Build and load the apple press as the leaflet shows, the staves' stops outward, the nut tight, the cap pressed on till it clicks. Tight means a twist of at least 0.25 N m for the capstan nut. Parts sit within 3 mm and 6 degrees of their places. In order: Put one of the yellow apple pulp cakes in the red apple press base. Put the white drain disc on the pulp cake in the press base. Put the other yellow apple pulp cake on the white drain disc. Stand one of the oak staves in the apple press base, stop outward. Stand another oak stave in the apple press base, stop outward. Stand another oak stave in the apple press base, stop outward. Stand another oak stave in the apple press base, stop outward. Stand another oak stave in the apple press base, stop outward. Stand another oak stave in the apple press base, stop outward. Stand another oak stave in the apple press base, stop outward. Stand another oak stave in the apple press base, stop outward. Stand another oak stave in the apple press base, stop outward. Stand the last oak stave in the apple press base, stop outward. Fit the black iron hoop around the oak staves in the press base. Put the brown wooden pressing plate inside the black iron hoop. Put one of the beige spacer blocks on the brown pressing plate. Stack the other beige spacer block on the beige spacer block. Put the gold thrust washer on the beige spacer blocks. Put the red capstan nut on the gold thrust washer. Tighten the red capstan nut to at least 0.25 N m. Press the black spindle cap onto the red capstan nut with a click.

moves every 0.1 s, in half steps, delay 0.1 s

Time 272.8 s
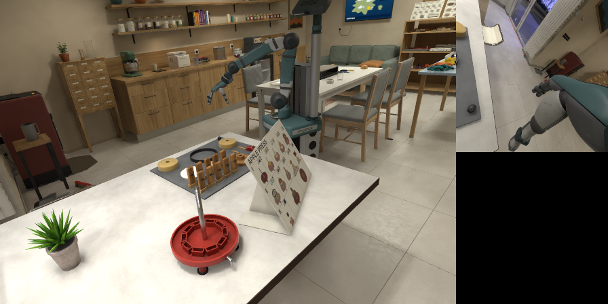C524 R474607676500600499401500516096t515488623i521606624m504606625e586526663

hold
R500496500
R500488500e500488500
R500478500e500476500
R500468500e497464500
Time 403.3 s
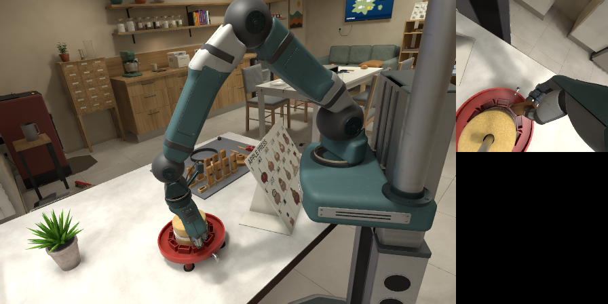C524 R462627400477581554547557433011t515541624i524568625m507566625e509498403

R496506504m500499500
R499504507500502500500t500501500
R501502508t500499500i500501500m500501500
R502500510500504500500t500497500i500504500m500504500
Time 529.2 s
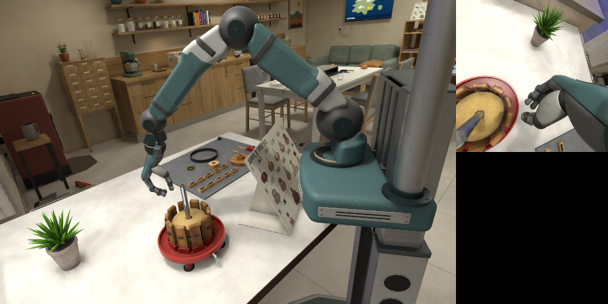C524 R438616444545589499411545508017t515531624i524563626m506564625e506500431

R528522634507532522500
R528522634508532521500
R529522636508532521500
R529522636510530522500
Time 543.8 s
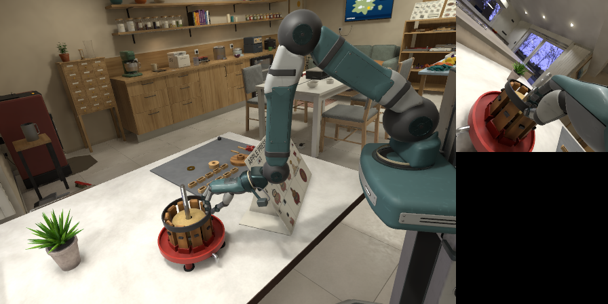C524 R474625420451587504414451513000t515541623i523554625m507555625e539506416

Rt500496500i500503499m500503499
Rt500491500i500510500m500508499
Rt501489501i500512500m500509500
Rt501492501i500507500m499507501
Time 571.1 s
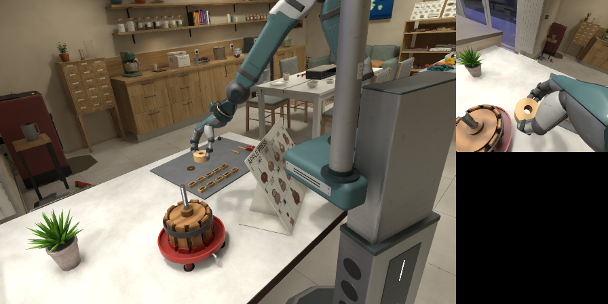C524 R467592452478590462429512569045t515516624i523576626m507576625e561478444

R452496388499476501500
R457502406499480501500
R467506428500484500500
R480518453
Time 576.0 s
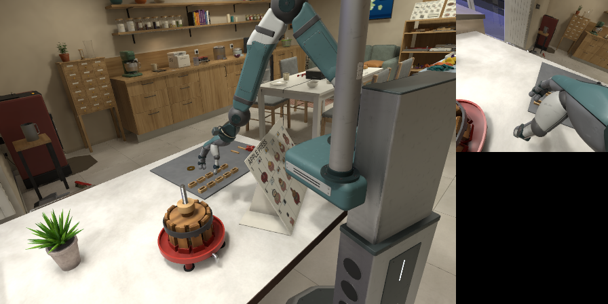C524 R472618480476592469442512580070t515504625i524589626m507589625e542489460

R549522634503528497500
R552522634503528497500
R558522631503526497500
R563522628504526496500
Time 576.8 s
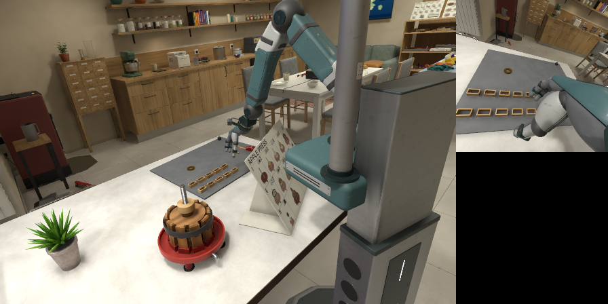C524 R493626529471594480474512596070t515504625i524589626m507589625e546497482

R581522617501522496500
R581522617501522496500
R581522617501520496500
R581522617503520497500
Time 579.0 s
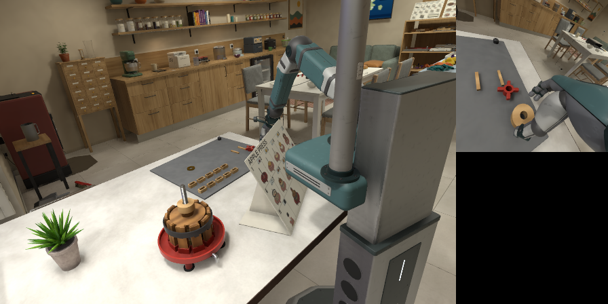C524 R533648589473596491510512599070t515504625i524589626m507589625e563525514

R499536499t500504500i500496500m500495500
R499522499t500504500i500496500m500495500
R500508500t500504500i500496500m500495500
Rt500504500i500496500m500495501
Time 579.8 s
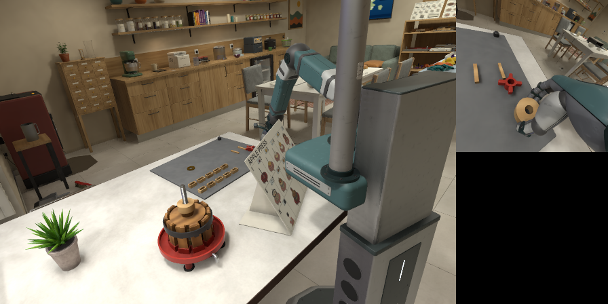C524 R533655589473596491509512599051t515512625i524579626m507578626e562530517

Ri500495500
Ri500494500
Rt500507499i500498499m500497500
Rt501514499i500497499m499494500
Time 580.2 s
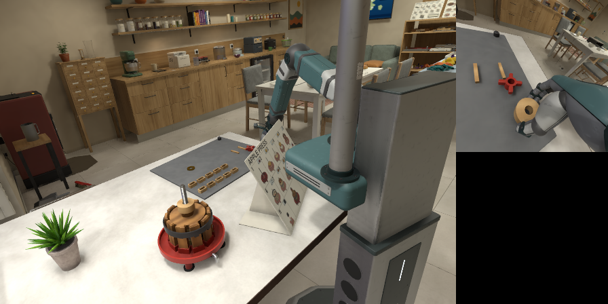C524 R532655589473596491509512599050t515511625i524574626m507578625e562530517

Rt501519498i499495499m499492499
Ri499493499
Ri499490498m500491498
R500498500
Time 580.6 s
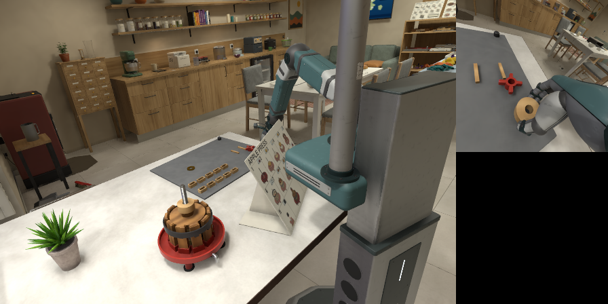C524 R532655589473596491509512599046t515515625i524575625m506577625e562530516

R500482500t501516497
R499460499
R497446495
R495444485500498500500
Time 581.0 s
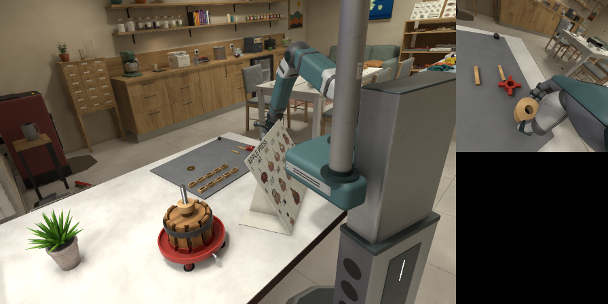C524 R532651589473596491509512599046t515514624i524574625m506576625e562527515

R487452467500496500500
R480462445500492500500
R471464421500490500500
R463458403499486499500
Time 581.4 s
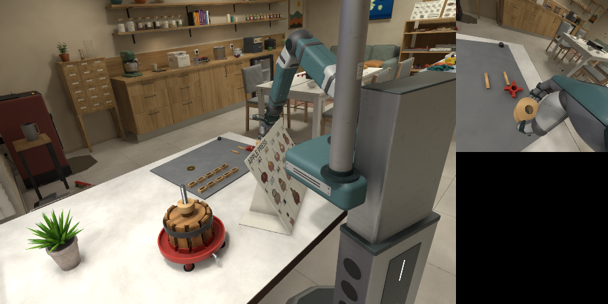C524 R530641582473596491507512599046t515514624i524574625m506576625e562517510

R458454393499484499500
R455454388500484500500
R453454384499482501500
R452452382497480500500
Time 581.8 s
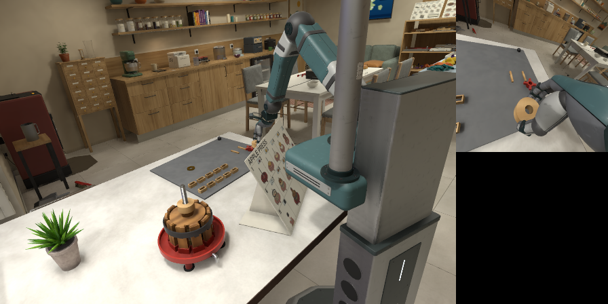C524 R521631558474596488494511599046t515514624i524574625m506576625e558500495

R452452382499478499500
R452454382499476499500
R452454382497476500500
R450452381497474500500
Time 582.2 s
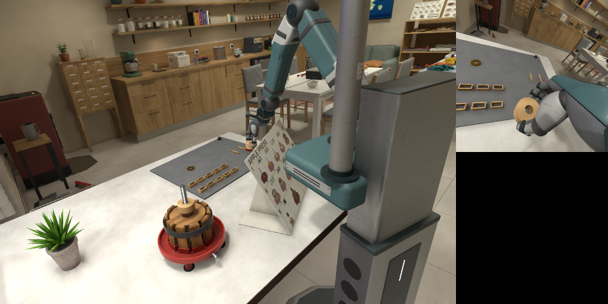C524 R513621534477596484479511597046t515514624i524574625m506576625e558489479

R450452381497472500500
R450452381499472501500
R450452381499470501500
R449452380497468500500
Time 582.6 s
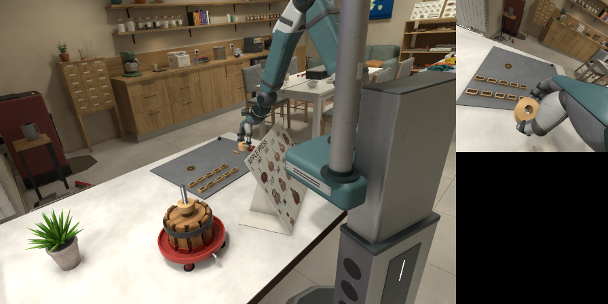C524 R505612513480596480463511592046t515514624i524574625m506576625e560483466

R450452378499466499500
R450452378497466500500
R449454377497466500500
R446454377499464501500
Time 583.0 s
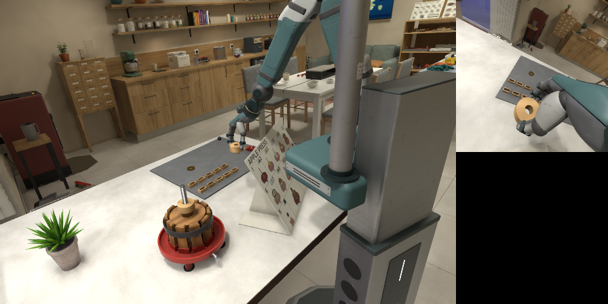C524 R496602489486596476443512581046t515514624i524574625m506576625e566478452

R440458378499464501500
R436464376497464500500
R429472378497464500500
R422480380499466501500
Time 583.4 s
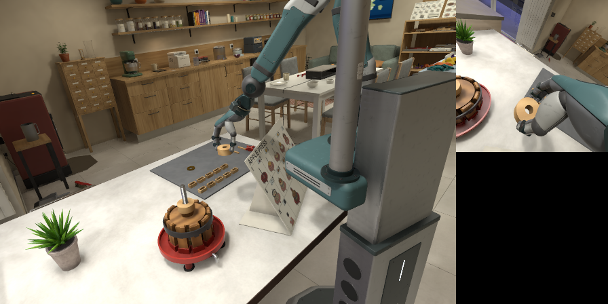C524 R484593462493596473422512561046t515514624i524574625m506576625e570476444

R416488383499468501500
R415492385497470500500
R417496392497474500500
R422498401499478501500
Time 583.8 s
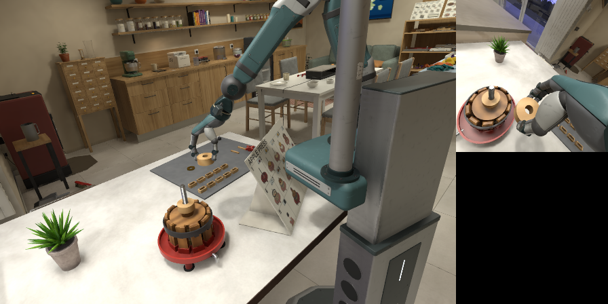C524 R468591440500596472410512543046t515514624i524574625m506576625e559479441

R436502419499484501500
R452506439499488501500
R469518459
R484526475499496501500
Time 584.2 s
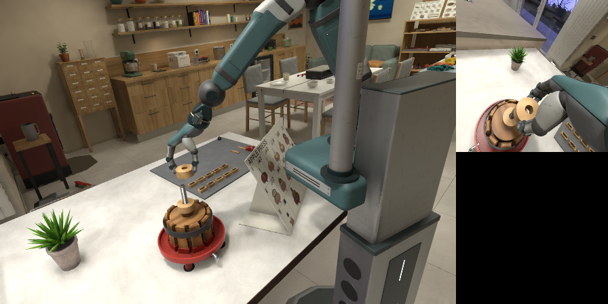C524 R456592426503596472406512532046t515514624i524574625m506576625e549483438

R494520489
hold
hold
hold
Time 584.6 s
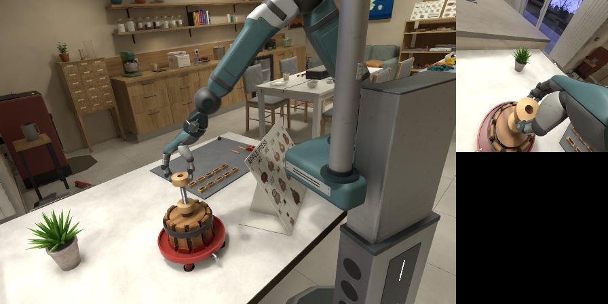C524 R454595424503596472406512531046t515514624i524574625m506576625e547484437

hold
R499508499503494500500
R497514497504490501500
R499520499504492501500
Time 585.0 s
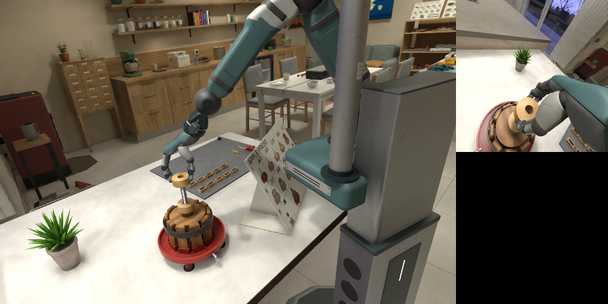C524 R454596424503596473405511529046t515514624i524574625m506576625e547484437

R500524500
R501536501
R500546500
R500552500
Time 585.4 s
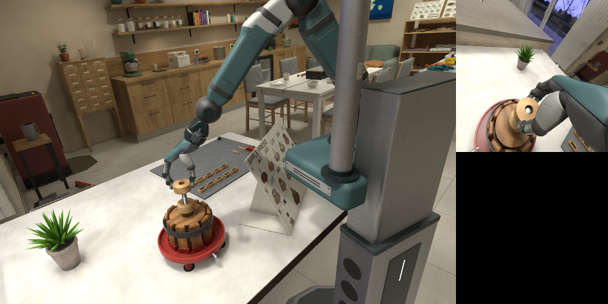C524 R454603424504597475404511527046t515514624i524574625m506576625e543486437

R500552500
R500540500
R500526500
R501512501
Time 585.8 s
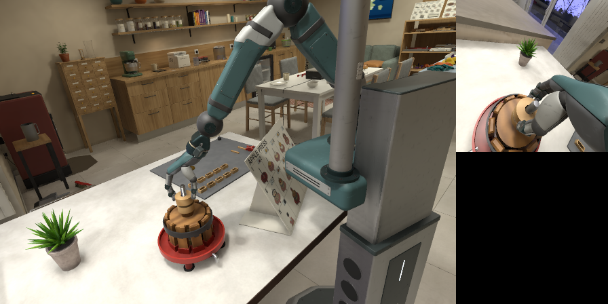C524 R454612423504597475404511527046t515514624i524574625m506576625e536490436

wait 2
R500500500
Rt501513499i498493499m500494499
Rt500504500i499498500m500498500
Rt500499500i500501500m500501500
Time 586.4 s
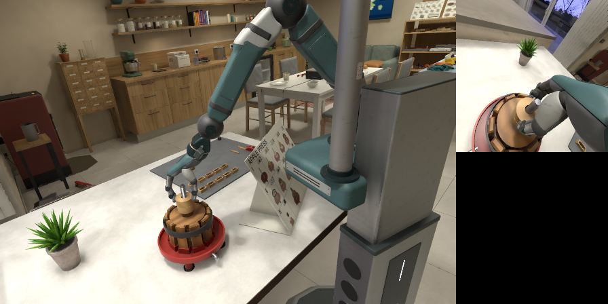C524 R454613423503597475404510527047t515513624i523574625m506576625e535491436

Rt500497500i501503500m500503500
Rt500495500i501505500m500505500
Rt500491500i500513500m500512500
Rt500494500i500511500m500509500
Rt500498500
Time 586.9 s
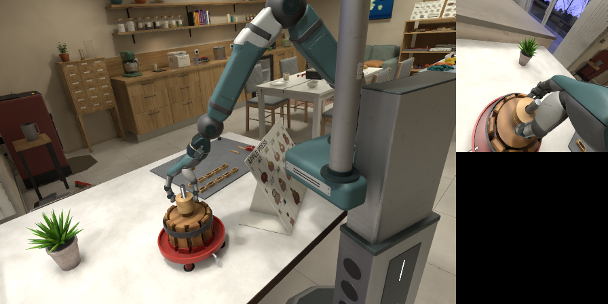C524 R454613423503597475404511527063t515506624i524584625m506585625e535491436

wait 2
R501498501
R500486503
R499468504500502500500
R499448510
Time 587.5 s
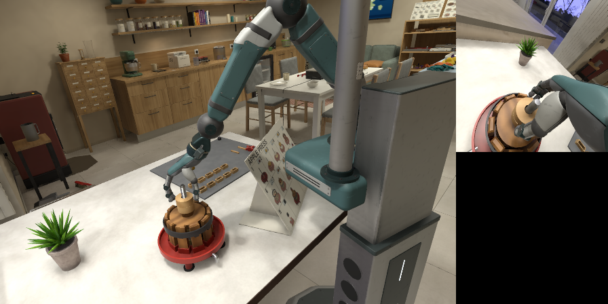C524 R454612424503597475404511527067t515506624i524588625m506588625e537490437

R500434516500504500500
R498432520500504500500
R497436524500506500500
R497448521
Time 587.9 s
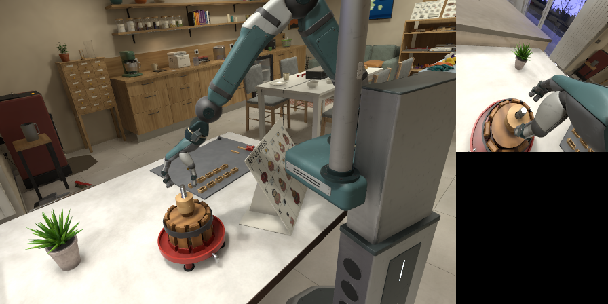C524 R454598427502597474405510530067t515506624i524588625m506588625e546484438

R500464516
R501484508500502500500
hold
R500500500
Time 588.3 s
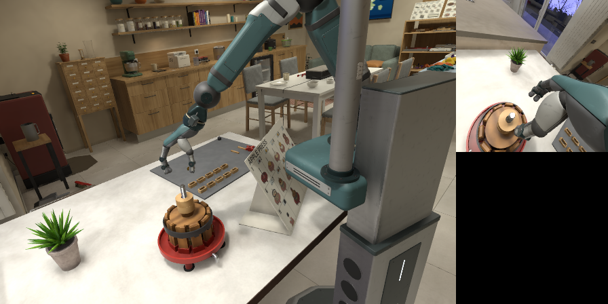C524 R453592430502597474406510532067t515506624i524588625m506588625e549483439

R500500500
hold
Rt500498500i498503500m500495499
Rt500493501i496509501m499478490
Rt500487500i494511501m499463472
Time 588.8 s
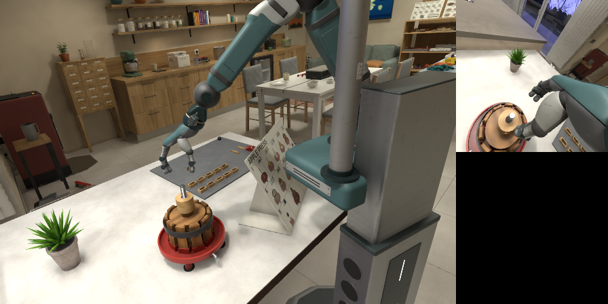C524 R453592430502597474406510532067t515503625i522592626m506580623e549483439

Rt501485498i494514498m500464460
Ri495509498m503479461
hold
Rm500499491
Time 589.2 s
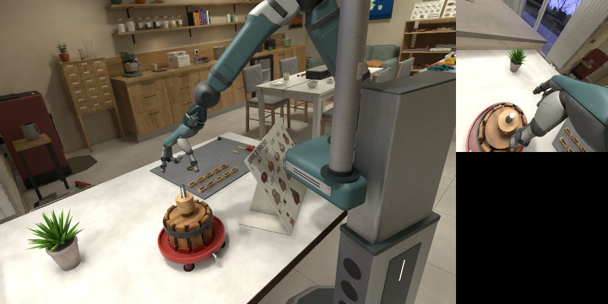C524 R453592430502597474406510532070t515490623i516605624m507544580e549483439

Rt500499500m500500497
hold
R499502510500502500500t500515501i500487501
R497510527500506500500t500517498
R493520550500510500500t500515497i500488499
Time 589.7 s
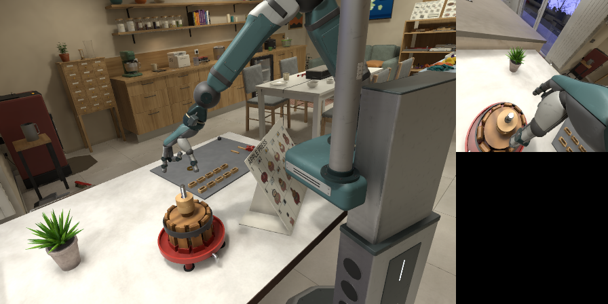C524 R453592431501597474406510533060t516496624i516597626m507544575e549483439

R490530571500514500500t499511490i499490488
R489536594500520503500t500511487i500488485
R487542611500522503500t500508497i500496498m500500499
R486546618502524504500t500500498i500500496
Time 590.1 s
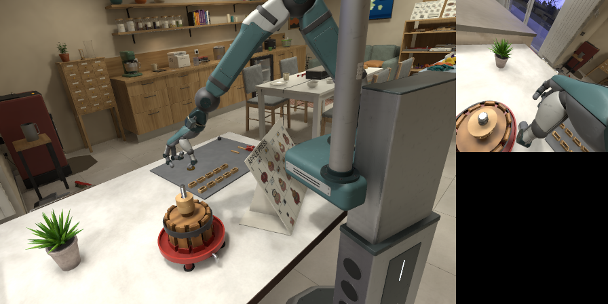C524 R451599447498597474411510544034t516513613i515580614m507544575e544485443

R486548621502524504500t500500497i500500499
R488548623502522504500t500505494i500494496m500500499
R486548624503522503500t500501495i500498494m500500501
R486548624502522504500t500500501i500499499m500499500
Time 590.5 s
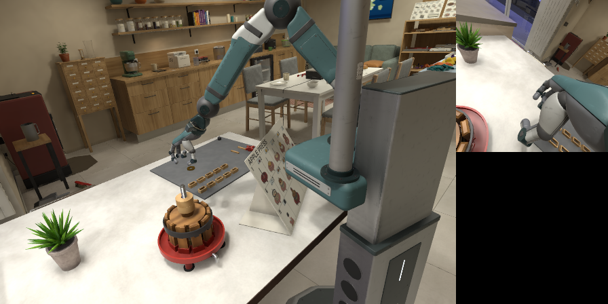C524 R447610474491597476420507560029t515516609i515578612m507544574e534494455

R486548624502522504500t500503501i501496499m500500498
R486546624502520504500t500500498i500501498m499500500
R489546624503520503500i500501497
R489548624503518503500m500500502
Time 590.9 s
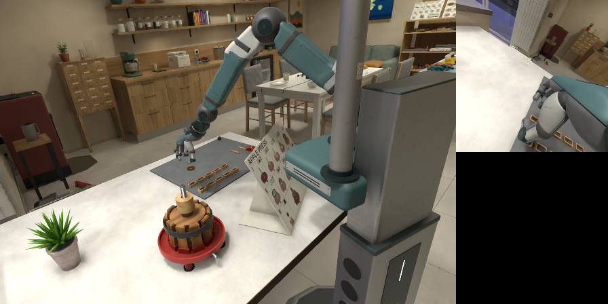C524 R443619496486596478429506570028t515517609i516577609m506544573e529501464

R488548623503518503500
R488548623503518503500
R486546621502516504500
R486546621504516504500
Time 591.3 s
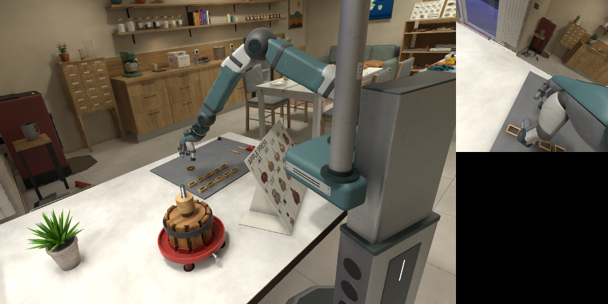C524 R440629521482596480438504578031t515515607i516579608m506544574e524514477

R486548621504514504500
R489546615503514503500
R490542608503512503500
R490544590503510503500
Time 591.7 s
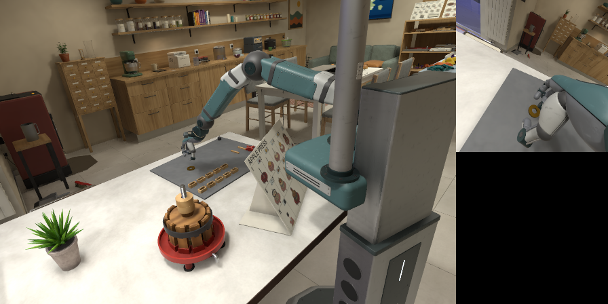C524 R437639545479596483446503584031t515515607i516579608m506544574e521531488

R493552568503508503500
R497554546
R499548523503502503500
R501534508
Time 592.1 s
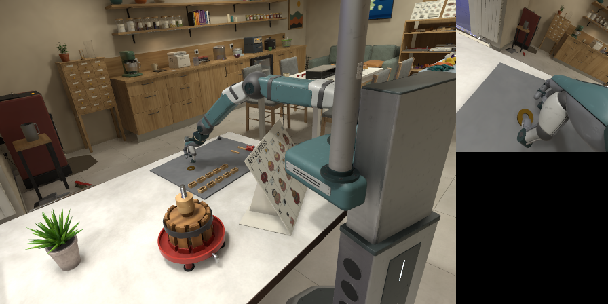C524 R435651558477596486450501587031t515515607i516579608m506544574e521551495

R502516504
hold
hold
hold
R500516500
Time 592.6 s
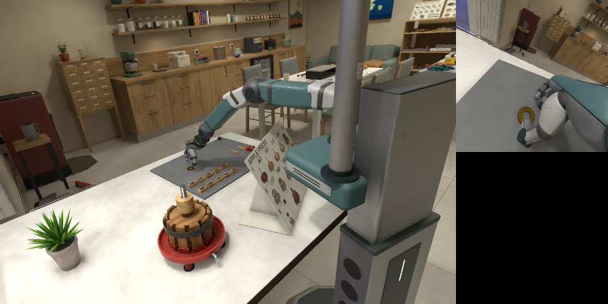C524 R435653558477596486450500587031t515515607i516579608m506544574e521553495

R500532500499502501500
R500540500
R499534501t501504499i501495499
R501524501t501505499
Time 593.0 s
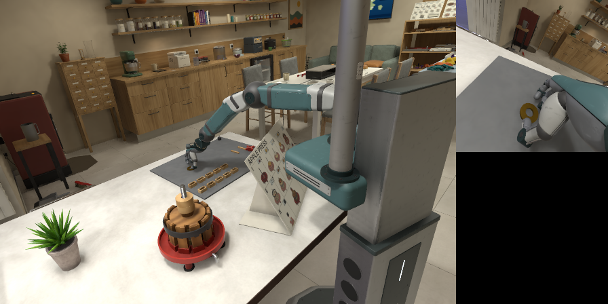C524 R435658558476596486451501587031t515515607i516579608m506544574e520558495

R501512501
Rt501504500i501495500
Ri500495500
Rt499500500i500498500
